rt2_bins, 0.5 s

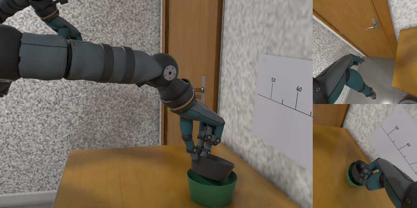R 297 -586 115, 3 -3 -100, 94 -33 4, 0, tips 16 38 124, 24 53 126, 8 52 126, -10 43 56, -22 42 51. L 375 -76 307, 0 0 -100, -100 0 0, 96, tips 15 12 123, 21 -106 124, 4 -106 125, -13 -107 122, -28 -104 102. Camera -254 -854 351, 81 56 -20, 57 -82 1

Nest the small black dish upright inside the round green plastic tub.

0 128 128 100 127 129 127 255 128 128 128 128 128 128 128 128 128 128 128 128 128 128 128 128 128 128 128 128 128 0 128 128 128 128 128 128 128 128 128 128 128 128 128 128 128
